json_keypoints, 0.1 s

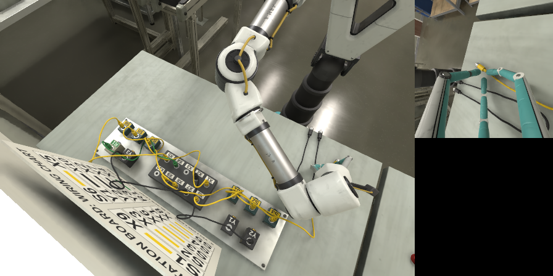R 391 123 33, -62 25 -74, 68 -28 -67, 15, tips 0 -15 200, 12 7 200, -11 7 200. Base. Camera 771 -139 688, -40 -22 -89, -46 89 -2
{"arm": {"points": [465.6, 92.8, 121.8, 378.9, 128.1, 44.7, 403.0, 118.1, 21.1], "thumb": [0.0, -15.3, 199.8], "index": [11.6, 6.8, 199.8], "middle": [-11.3, 6.9, 200.0]}, "base": [0.0, 0.0, 0.000]}

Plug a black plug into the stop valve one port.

{"arm": {"points": [480.6, 61.3, 139.0, 411.2, 89.7, 43.7, 438.6, 78.3, 26.5], "thumb": [0.0, -13.9, 199.8], "index": [11.8, 7.0, 199.8], "middle": [-11.5, 7.2, 200.0]}, "base": [-0.1, 0.0, 0.000]}
